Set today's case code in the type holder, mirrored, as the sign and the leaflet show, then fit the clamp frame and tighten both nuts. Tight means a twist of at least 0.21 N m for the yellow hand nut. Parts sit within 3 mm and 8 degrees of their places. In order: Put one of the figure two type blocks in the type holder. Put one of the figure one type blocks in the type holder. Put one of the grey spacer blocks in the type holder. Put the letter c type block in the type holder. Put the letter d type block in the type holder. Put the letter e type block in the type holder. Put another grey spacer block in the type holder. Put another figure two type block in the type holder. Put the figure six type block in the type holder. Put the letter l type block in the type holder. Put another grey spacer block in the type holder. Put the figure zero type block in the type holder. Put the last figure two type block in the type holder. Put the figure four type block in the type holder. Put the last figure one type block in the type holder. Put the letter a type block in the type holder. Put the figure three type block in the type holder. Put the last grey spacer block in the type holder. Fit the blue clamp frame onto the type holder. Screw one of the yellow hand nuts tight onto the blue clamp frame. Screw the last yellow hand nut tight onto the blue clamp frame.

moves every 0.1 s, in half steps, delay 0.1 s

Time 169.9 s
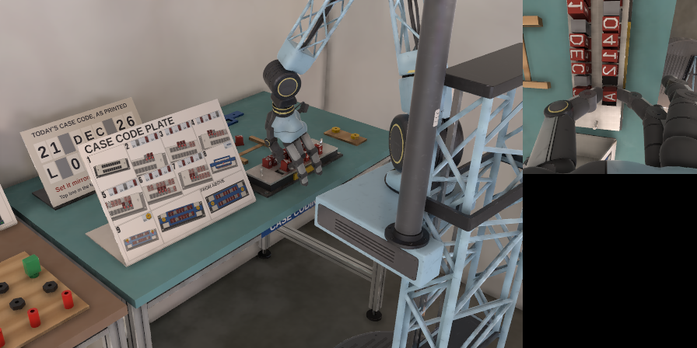C529 R516694621506597522573511432018t500478675i530595676m500519677r470594676e577531600

R500500500
hold
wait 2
Rt500506498m500490497
Rt500499500m500499500
R500500500m500501500
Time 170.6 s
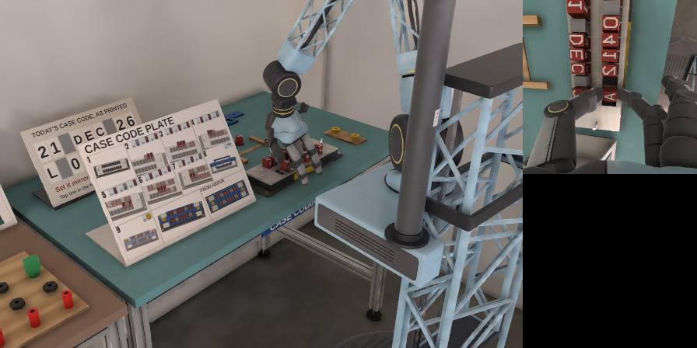C529 R516694621506597522573511432018t500478675i530595676m500520677r470594676e577531601

Rt500499500
Rm500501500
Rt500499500i500502499m500501500r500502499
Rt500497500i500504498m500503500r500504498
Rt500496500
Rt500497500
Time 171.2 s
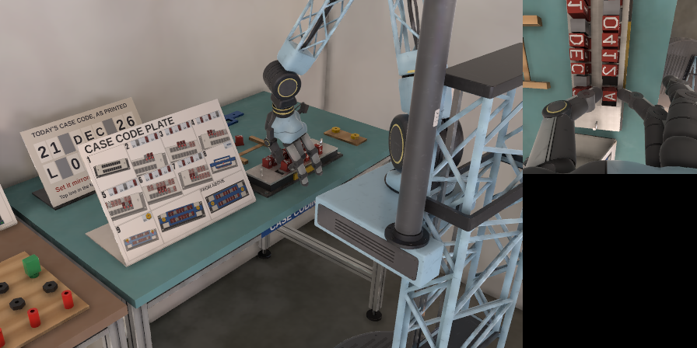C529 R516694621506597522573511432025t500475675i530597675m500523678r470596675e577531601

Rt500499500i500512494r500511494
R499490502t500497500i500516491m500504500r500518490
R496470502t500495500i500516490m500506500r500517490
R486454517500504500500i500514490r500516489
R470452543500508500500i500511491r500510493
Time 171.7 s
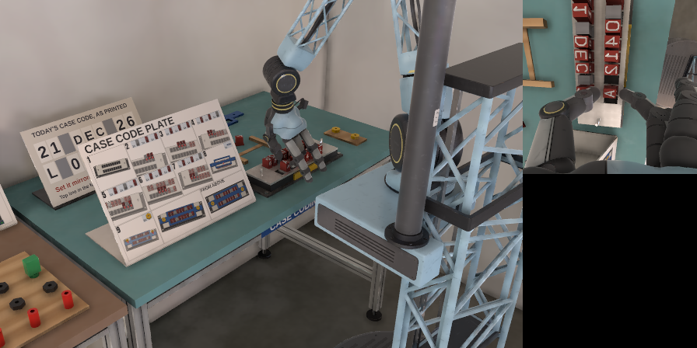C529 R515689622506597522572511432035t500470675i530614666m500528678r470614665e579530598

R452460567498512499500i500508493r500508494
R441472581498514499500r500505496
R434478591498516499500i500505496
R432480594501518498500i500505496e475544572
R429480592501518498500
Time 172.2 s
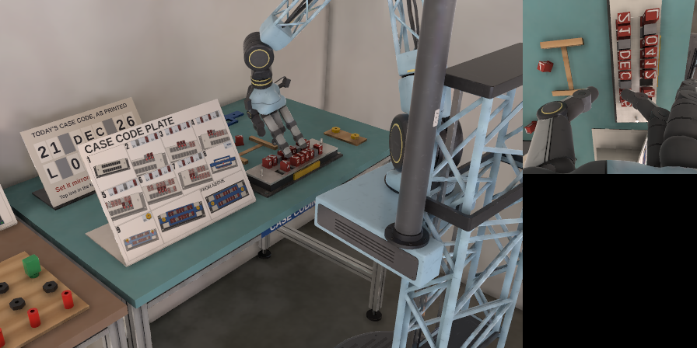C529 R501680642510598520563509423039t500468675i530621661m500530678r470624657e578534607

R425482590500520500500i500503497
R415486583500526500500
R406494572500534500500
R395506551498542499500
R388518525498552499500
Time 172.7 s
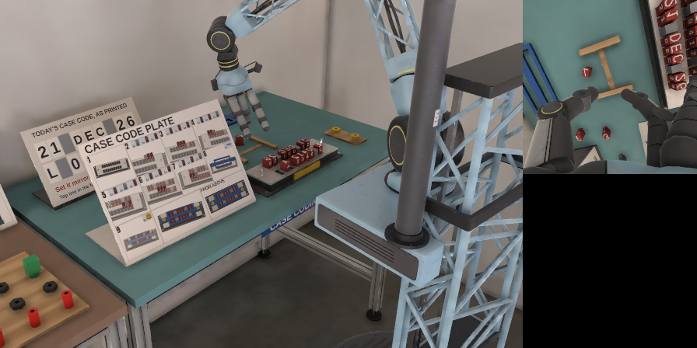C529 R478677664516598514541506409039t500468675i530624657m500530678r470624657e565549624

R390530493498558499500
R398540463498562499500e403564514
R409546441497562501500
R420548429497558501500
R431542429496550502500
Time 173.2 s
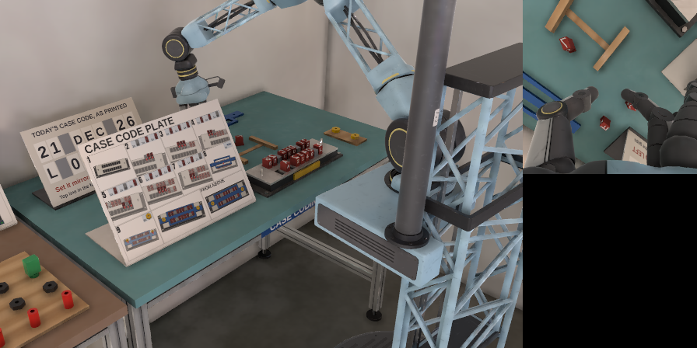C529 R453685658521598501491502400039t500468675i530625657m500530678r470624657e539567631

R445532441498540503500
R462522459498530503500
R476512475499518502500
R489506488499508502500
R496502495
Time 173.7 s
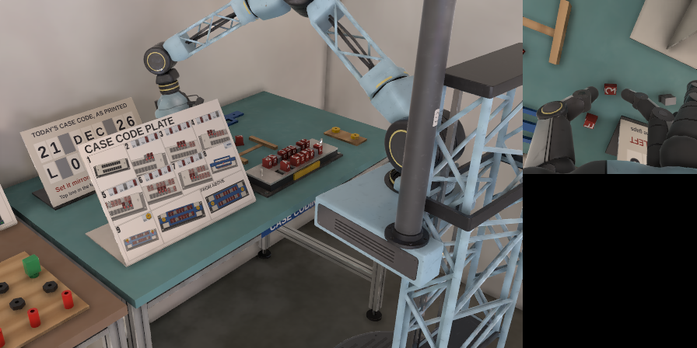C529 R439693644519598491457501410039t500468675i530625657m500530678r470624657e527574628

hold
hold
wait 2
R499520502
R500538504t500503500i500498502m500495499r500498501
R500538504t500501500i500501500m500499500r500501500
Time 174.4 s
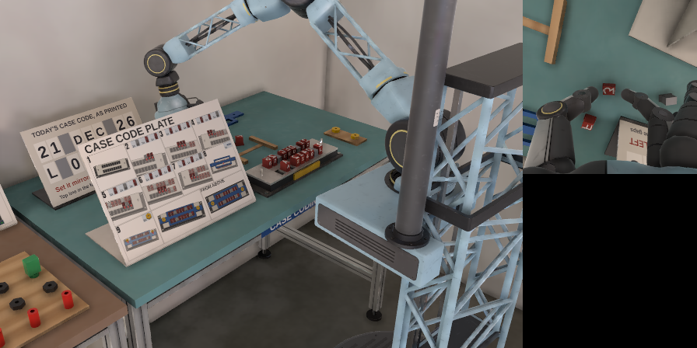C529 R438696644519598491457500410039t500468675i530625657m500530678r470624657e526575628

R500524500t500501500i500500501m500497500r500501500
R500510500t500506499i500497503m500491498r500497503
R499506502t500502500i500500499m500498500r500501500
R502504501t500505501i500501499m500497501
Rt500503501m500498502
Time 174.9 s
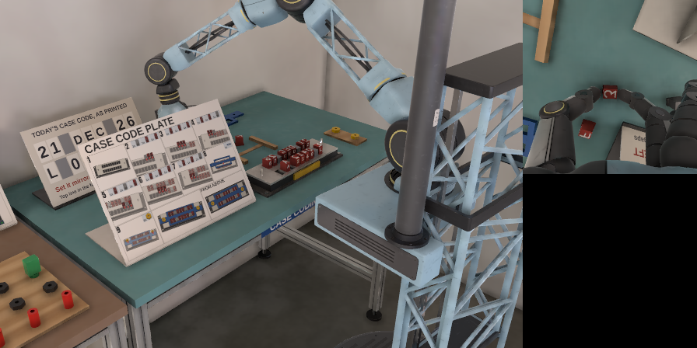C529 R438701644519598491457500410028t500472675i530623659m500523677r470621660e525578630

Rt500504501m500497501
Rt500505500m500495500
Rt500503500m500498500r500501499
Rt500505498i500498502m500492497r500499500
Rt500508497i500493506m500485495r500496503
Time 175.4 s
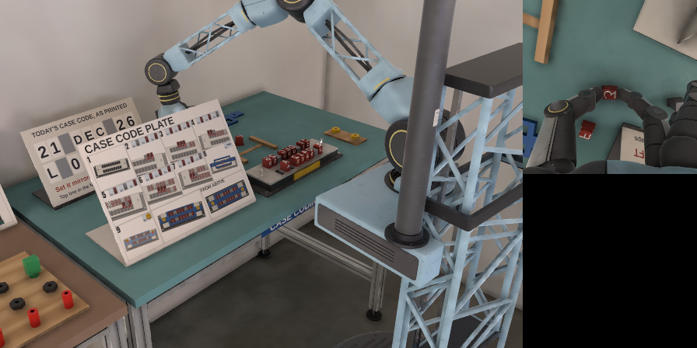C529 R438701644518598491457500410022t500476676i530625657m500521679r470624658e525578630

Rt500511496m500481493r500493506
R502498501500502500500i500492506m500483493r500493506
R503480502500504500500t500511496i500492506m500484494r500494504
R512460500500510500500i500492506r500495504
R543448497499536502500t500510497i500492505r500495503e552452498
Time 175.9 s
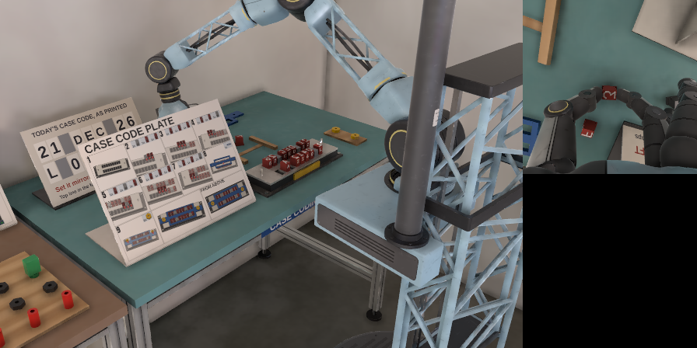C529 R439699645518598491455500411019t500477675i530614665m500519678r470612668e525577629

R574450496496564502500i500492505m500485495r500494504
R595460493495582504500i500492505
R601474487494590506500i500492505r500495503
R604480486496592507500t500509497i500492505
R605478489496590507500i500494503m500486495
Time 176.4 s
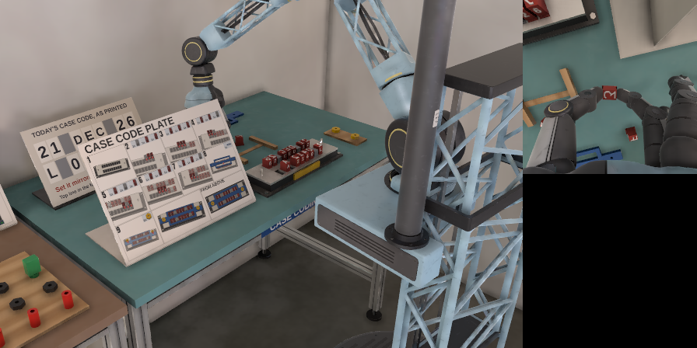C529 R461689642504598480409496459019t500477676i530603673m500519678r470605672e546558626

R605478485497588505500t500508497r500498501
R606482480497588505500m500487495r500498501
R602484475500582504500i500497501r500498501
R599482469500574504500r500498501
R595484457501564503500i500497501r500498501
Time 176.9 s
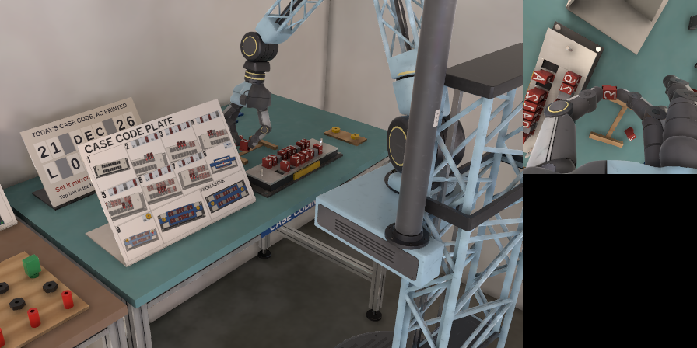C529 R488684637483597485408490538019t500477676i530597676m500519678r470602674e568536607

R596486443501554503500r500498501
R587496432502534501500
R574508426500514500500
R546526444
R520542473
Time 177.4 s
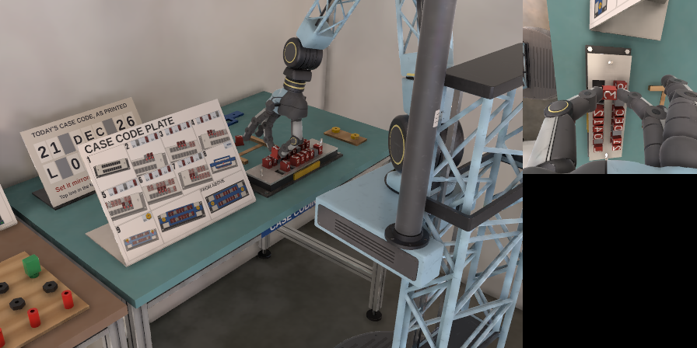C529 R511683620476597494427487567019t500477676i530594676m500519678r470600675e581524582

R504542493
R500530500
R501514498
R499506497
hold
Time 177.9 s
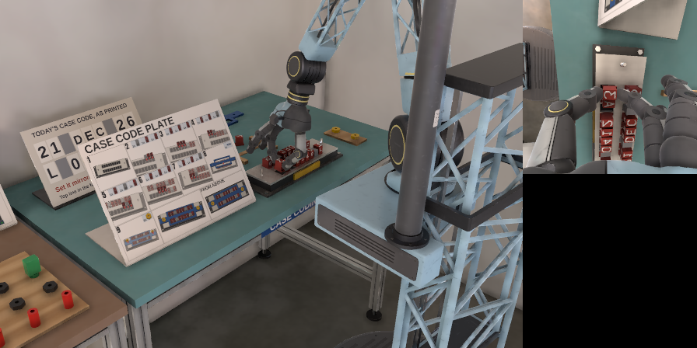C529 R512691618477597493427488567019t500477675i530594676m500519678r470600675e579526588

R500500500
hold
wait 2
R502500501502500501500
R503504502
R502506501502502501500
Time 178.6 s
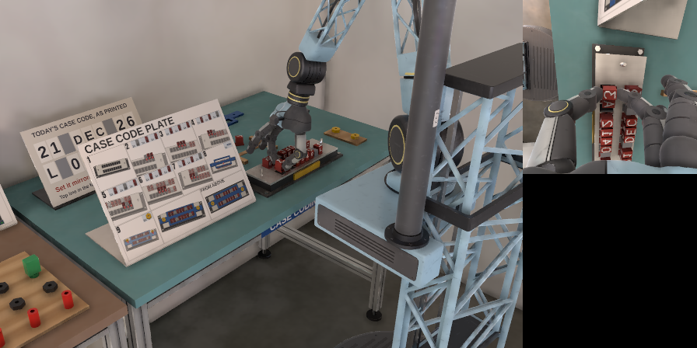C529 R512691618477597494427487567019t500477675i530594676m500519678r470600675e579526588

R500508500
R502506497
R504504498
R503504499
R501504498
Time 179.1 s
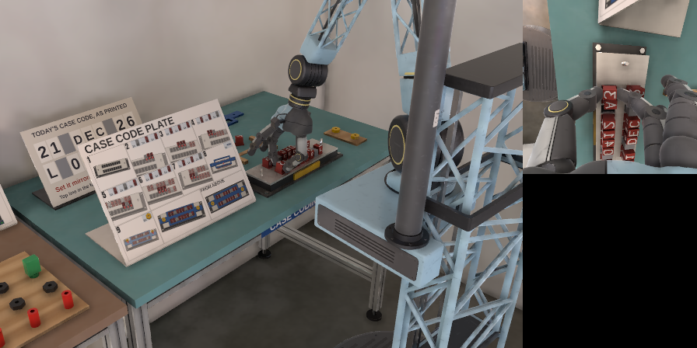C529 R513693618476597494427486567019t500477675i530594676m500519678r470600675e579526589

hold
hold
hold
R500502500t500504499m500493498
Rt500501500m500499500
Rt500499500m500501500
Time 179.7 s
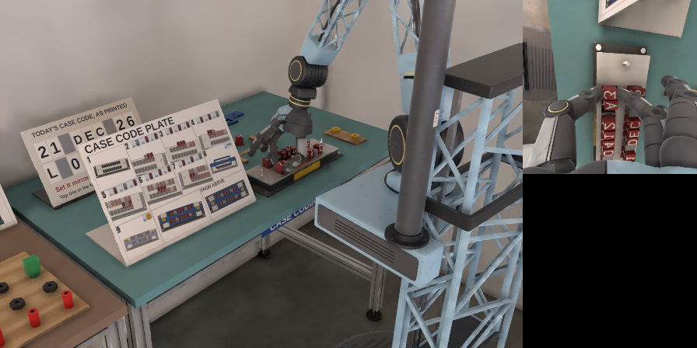C529 R513693618476597494427486567019t500477675i530594676m500519678r470600675e579526590

hold
Rt500499500m500500499
Rt500498500m500501500
Rt500495500m500504500
Rm500504500
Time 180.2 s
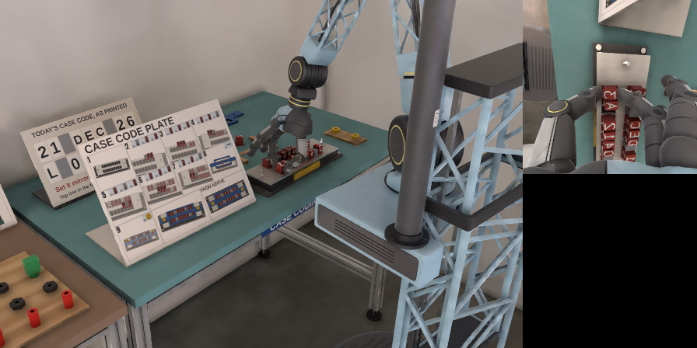C529 R513694618476597494427486567023t500476676i530594676m500522678r470600675e579527590

Rt500497500i500507497m500504500r500506497
Rt500499500i500518490r500514491
R500490500t500498500i500520489m500503500r500515491
R496470502t500496500i500518488m500505500r500513491
R484456514500504500500i500514489r500512490
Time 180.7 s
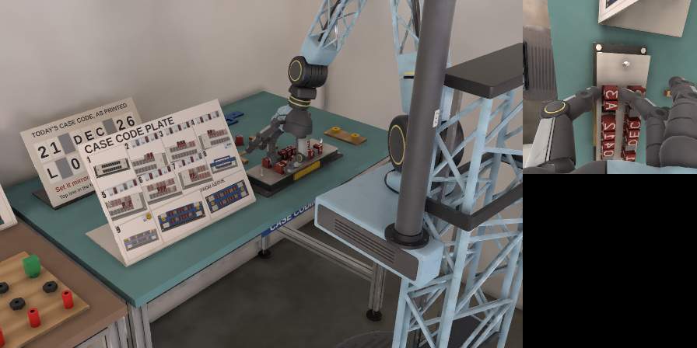C529 R513693618476597494427486567031t500472676i530605671m500526678r470608670e579526589

R465452532499512497500t500497500i500510492r500509492
R444458550500518496500i500507494r500507494
R429468561502522494500i500504497
R421476570502526494500r500502498
R415478576502528494500
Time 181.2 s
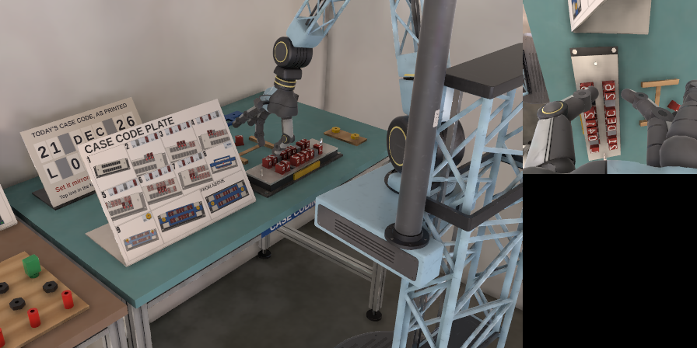C529 R502682628478598497436488576040t500468676i530624658m500531678r470624658e575525584

R411480571500528493500
R406484561500530493500
R401492546502532494500r500501500e431530529
R398500529502534494500
R396506514500534493500
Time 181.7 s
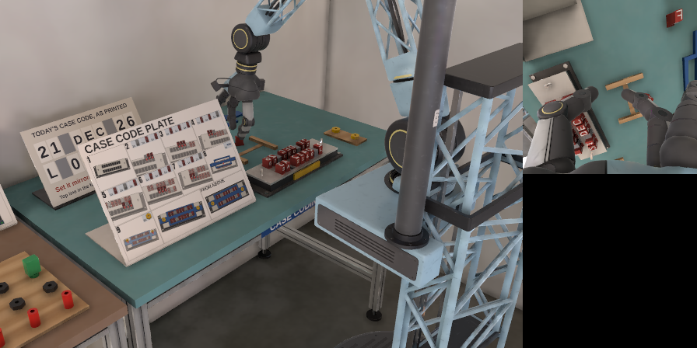C529 R477677645485599502459492591040t500468676i530625657m500531678r470625657e558532594

R392514494500536493500
R393520474500536493500
R403528454499534494500
R412534441499530494500
R419536431498528496500
